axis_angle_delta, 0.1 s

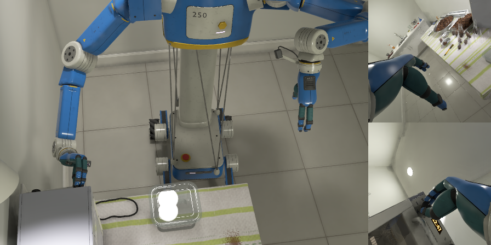R 626 -442 304, 100 8 -1, -3 42 91, 18, tips 15 26 124, 21 58 125, 4 59 125. L 516 229 488, 0 0 -100, -100 0 0, 96, tips 15 12 123, 21 -106 124, 4 -106 125. Base. Camera 1388 -198 1726, -57 6 -82, 7 100 2

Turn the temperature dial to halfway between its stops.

right position: 0.1 0.0 -0.1; rotation: 0.41 -0.88 -0.25 0.2; gripper: 1.4; thumb: 0.0 0.0 0.0; index: 0.0 0.1 0.0; middle: 0.0 0.1 0.0
left position: 0.1 0.0 0.0
base: 0.0 0.0 0.0
